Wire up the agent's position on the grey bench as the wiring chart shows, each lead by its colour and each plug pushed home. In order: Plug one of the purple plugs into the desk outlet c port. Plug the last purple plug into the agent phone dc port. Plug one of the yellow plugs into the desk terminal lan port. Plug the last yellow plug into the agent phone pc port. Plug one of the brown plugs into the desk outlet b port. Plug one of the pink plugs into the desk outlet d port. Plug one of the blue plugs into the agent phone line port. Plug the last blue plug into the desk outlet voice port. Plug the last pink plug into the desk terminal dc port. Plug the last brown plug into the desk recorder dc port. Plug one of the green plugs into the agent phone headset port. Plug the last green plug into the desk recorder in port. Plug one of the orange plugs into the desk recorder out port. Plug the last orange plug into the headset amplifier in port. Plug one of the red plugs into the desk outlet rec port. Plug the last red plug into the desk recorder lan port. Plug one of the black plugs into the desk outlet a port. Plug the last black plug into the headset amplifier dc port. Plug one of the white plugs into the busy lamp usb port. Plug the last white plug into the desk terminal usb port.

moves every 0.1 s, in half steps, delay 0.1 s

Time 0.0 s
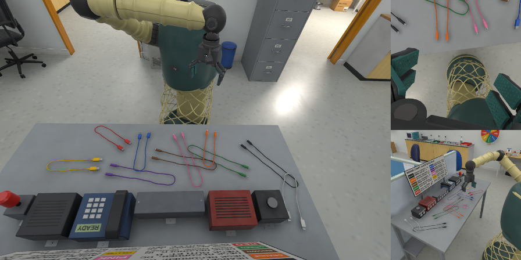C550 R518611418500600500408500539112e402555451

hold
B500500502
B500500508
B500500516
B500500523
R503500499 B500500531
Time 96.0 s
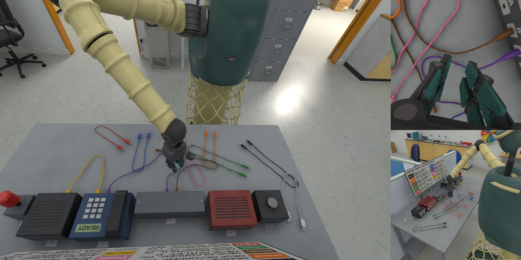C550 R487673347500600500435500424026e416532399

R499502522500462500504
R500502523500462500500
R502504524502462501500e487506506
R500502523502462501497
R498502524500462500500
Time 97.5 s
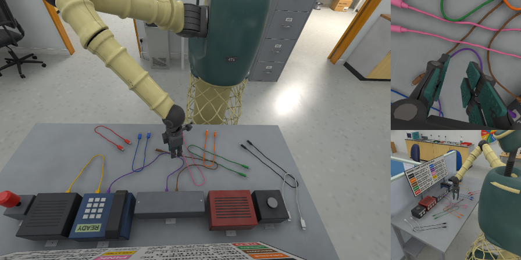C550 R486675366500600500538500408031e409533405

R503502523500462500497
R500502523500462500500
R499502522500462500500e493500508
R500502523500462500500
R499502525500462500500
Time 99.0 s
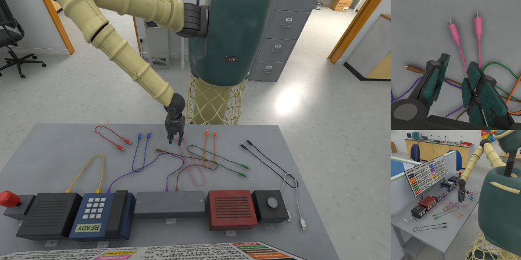C550 R485676385500600500600500492031e407530409

R500502521502462501503e503494499
R500504521502462501500
R499504522500464500500
R500502523500462500496
R501502522500462500500e507492495
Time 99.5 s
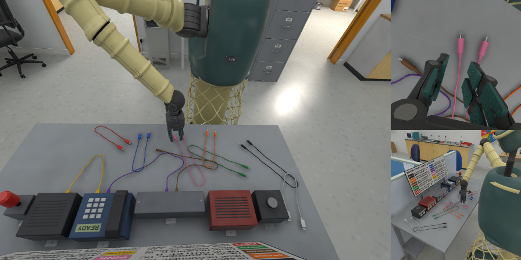C550 R484677391500600500596500528030e409528409

R503510518500466500500
R501520514500472500500
R501526510502484501500
R501526503e501524487
R502518501
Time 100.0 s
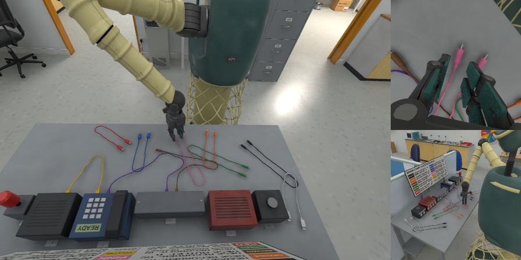C550 R485682394499600501588500547030e411531405

hold
hold
hold
R500506500
R499514502
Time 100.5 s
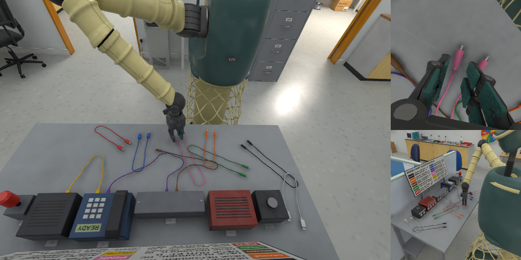C550 R485684394499600500589500546030e411532404

R498522503
R499528502
R500522500
R500512500
R500504500
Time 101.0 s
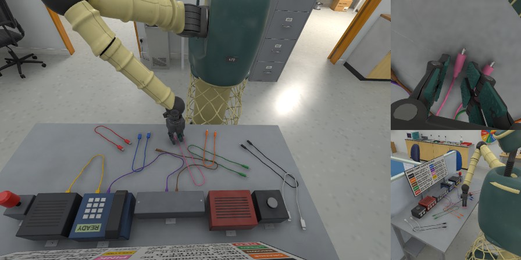C550 R484689394499600501589500546030e411537401

R501502503
hold
R501502503500500500500
hold
R500502500500500500490
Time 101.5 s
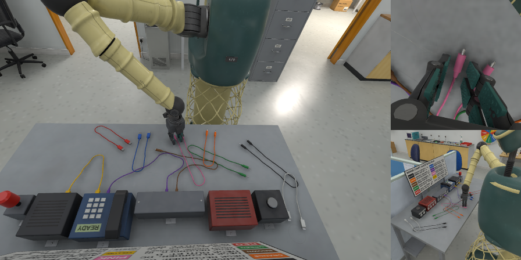C550 R484689395500600500589500546030e410537402

R500502500500500500470
hold
hold
R502500501
hold
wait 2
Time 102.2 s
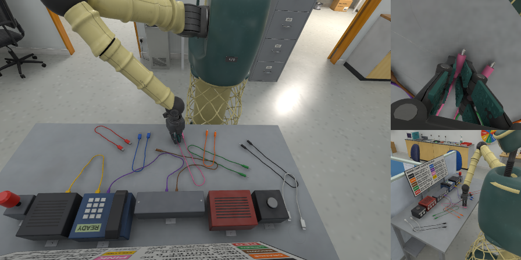C550 R484689395500600500589500546011e410537402

hold
R500484500500506500500
R500466500500514500500e486478524
R501454498500524500500
R501454494500532500500
R500462488502536501500e484482528
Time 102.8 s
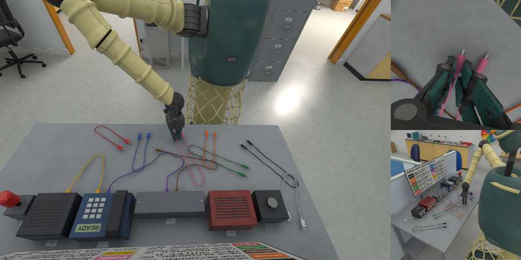C550 R484681394500600500595500530011e407532408

R497472485502538501500
R496476484500538500500
R497478485500538500500e484496519
R498478487500536500500
R498478487499536502500
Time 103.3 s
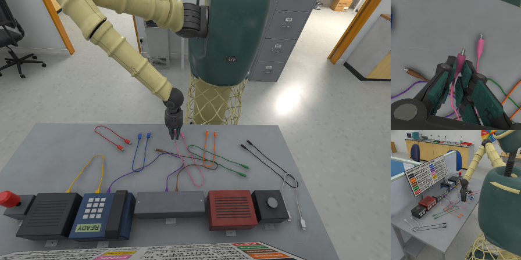C550 R483674390500600500600500495011e403530414

R499478486499538502500e488498516
R499478486500538500500
R497478485500538500500
R499480486500536500500
R500480484500536500500
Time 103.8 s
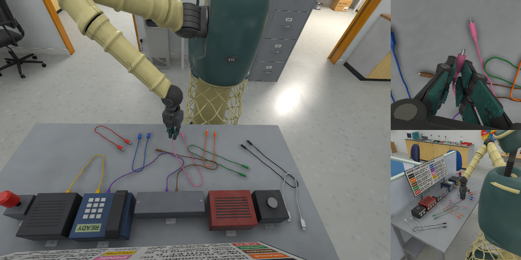C550 R483668386500600500592500460011e401528418

R498480483500538500500e492498509
R497484482500538500500
R494488483500538500500
R493490480500538500500e496500507
R493490480500538500500
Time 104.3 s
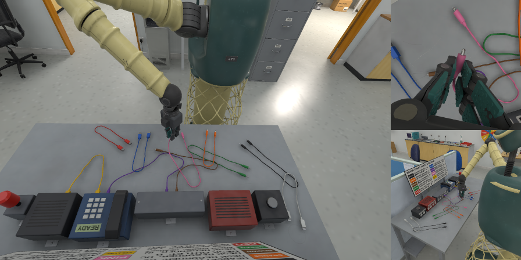C550 R482664381500600500572500430011e399528420

R493494480500536500500
R493496480499536502500e500502500
R494498478499538502500
R495498476500538500500
R494498475500536500500
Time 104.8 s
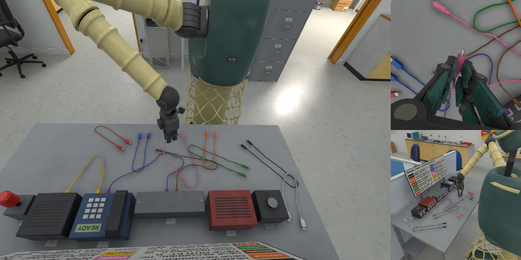C550 R480663375500600500543500410011e399528420

R494500475500538500500e501504494
R494500475500538500500
R494498475500538500500
R494498475500538500500
R495498476499536502500e503502495
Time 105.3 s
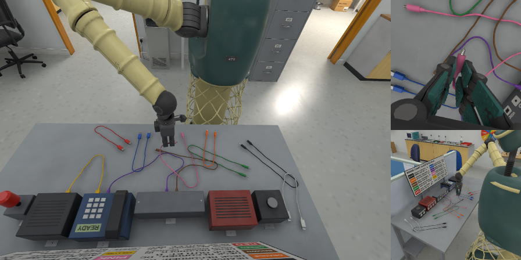C550 R478663368500600500508500400011e401527418

R494500478499536502500
R491500476500538500500
R491500476500538500500
R492500479500538500500
R493500480500538500500e502502497
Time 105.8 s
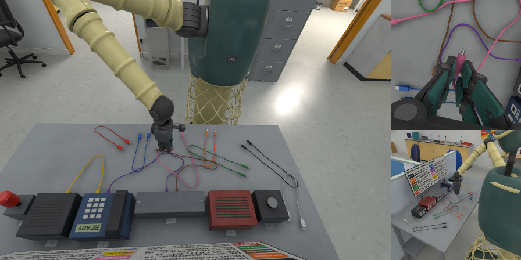C550 R475663362500600500473500404011e402527417

R493502477500536500500
R492508474499536502500
R494512471499538502500
R497516470498538499500e508510482
R497520470498538499500
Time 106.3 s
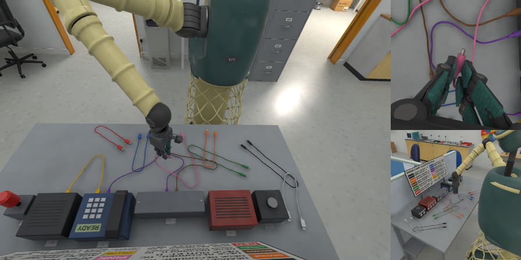C550 R474666354500600500441500419011e404528413

R493522468500536500500
R492524465500536500500e516514477
R492524465500538500500
R492524470499538502500
R492522470497538501500e513512478
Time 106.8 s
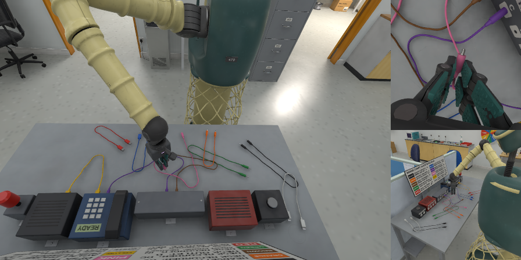C550 R471672346500600501417500445011e409532406

R494522466498538499500
R493524468500536500500
R490524469500536500500
R490522469500538500500e514514480
R490520469497538501500
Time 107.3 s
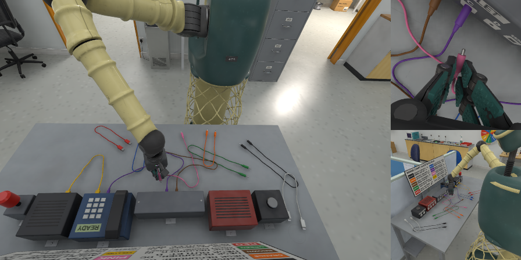C550 R469679337500600501403500478011e413536400

R494522466497532501500
R498520464500524500500e515520479
R501510463500514500500
R501500470
R502496480
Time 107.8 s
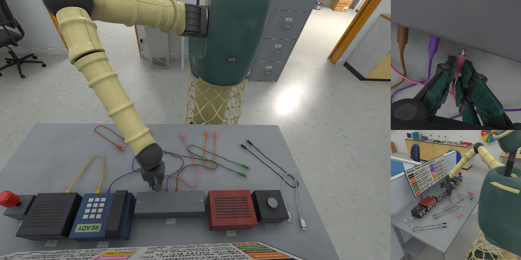C550 R468683327500600500400500497011e417539395

hold
hold
hold
R502500501
R503502499
R502502497
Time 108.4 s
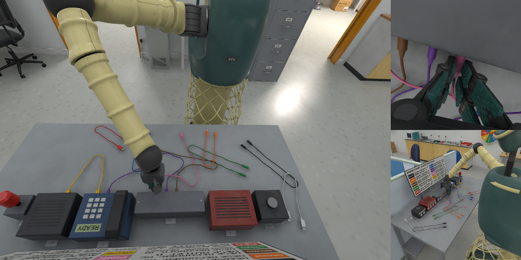C550 R468683326500600500400500497011e418539394

hold
R503502495
R503502495
R504502493
R503502490
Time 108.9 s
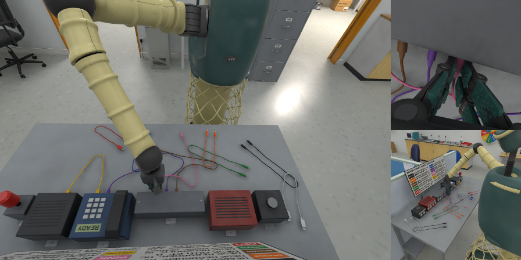C550 R468683326500600500400500497011e418540394

hold
hold
hold
R504504493
R503504490
R504504489
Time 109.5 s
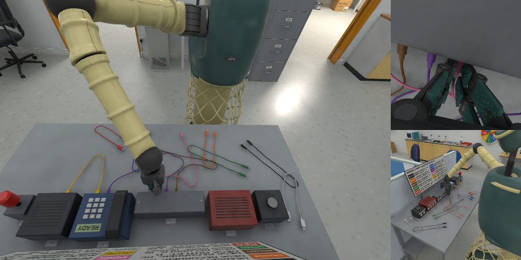C550 R468683325500600500400500497011e419540393

R503502488
R503502488
R503502488
R503502488
R504502486e498508499
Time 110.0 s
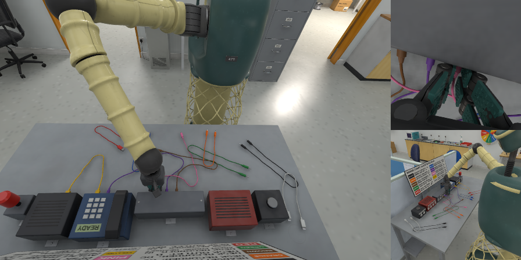C550 R468683324500600501400500497011e419541393

hold
hold
hold
R504502493
R503502499498500499514
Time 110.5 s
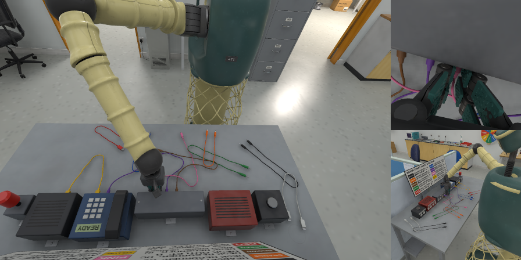C550 R468683324500600501400500497011e419541393

R504502500498500499512
hold
R498500503
hold
hold
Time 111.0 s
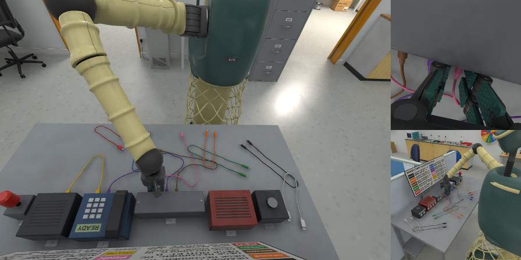C550 R468683324500600500400500497023e418541393

hold
hold
hold
R501482505
R499466513500498500504
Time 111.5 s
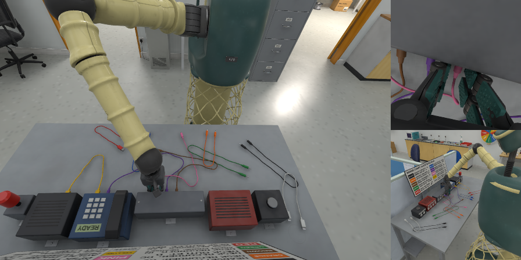C550 R468682325500600500400500497023e418540394

R495460529500486500500e475476532
R488464544500474500503
R486470547500466500500
R487478546500464500500e466490538
R488484544502462501500
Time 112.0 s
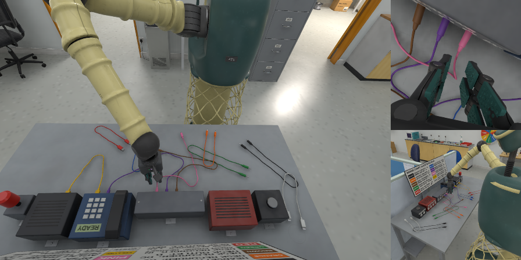C550 R465673335500600499404500473026e409534404

R488486544502462501500
R490488541502464501500e471498534
R492492537500464500505
R492496533500462500500
R492498530502462501500
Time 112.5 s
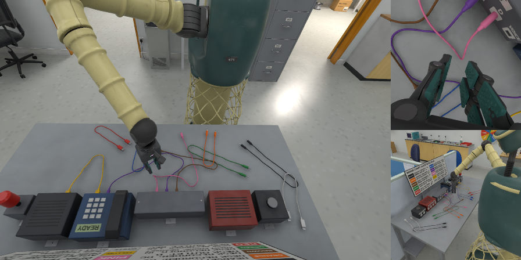C550 R462671346500600499419500441032e402533413

R493502528502464501496e479508520
R492502525500464500500
R492502525500464500500
R494502526500462500500
R494502526500462500500e482508519
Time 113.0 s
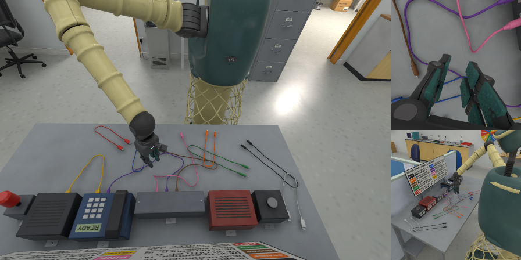C550 R460671353500600500445500417028e397535418

R496502527500464500500
R494502526500464500500
R495504525502464501504e484508519
R495502525502462501500
R494502526500462500497
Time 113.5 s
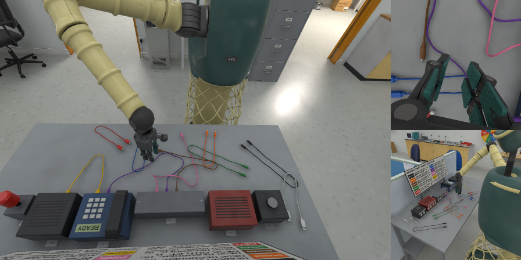C550 R458672360500600500477500403032e392537424

R493500528500464500500
R493502528500464500500
R492502525500462500500e482508522
R492504525500462500500
R491504527500464500500
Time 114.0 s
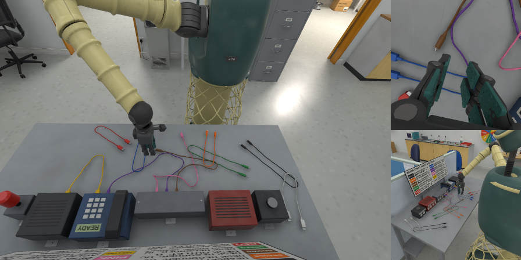C550 R456673367500600500513500401029e388538430

R492504525502464501504e487508522
R494502526502464501500
R493502528500462500500
R492502525500462500497
R492504525500464500500
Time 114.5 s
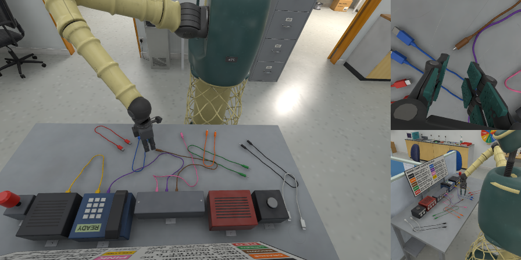C550 R453674374500600500547500412032e384539436

R495504525500464500500e486508520
R495504525500462500500
R493506528500462500500
R493504528500464500500e489506523
R493502528502464501500
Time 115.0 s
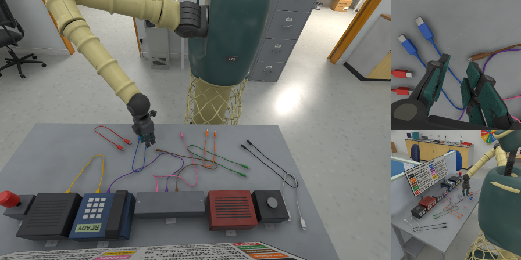C550 R451675382501600500574500433030e381541442

R491500527499462502504e490502524
R493504528500462500500
R494504526500464500500e492504521
R492504525502464501497
R494502526502464501500e494498518
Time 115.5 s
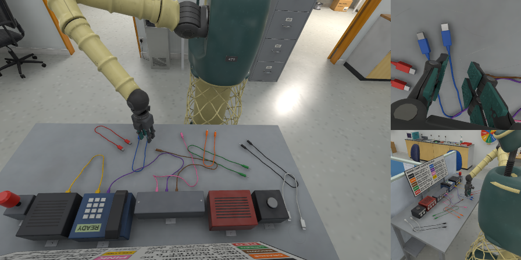C550 R448677389500600500593500463031e379541448

R496502527500462500500
R494504526500464500500
R493508524500468500500e498496511
R496516519500474500500
R500522512500484500500
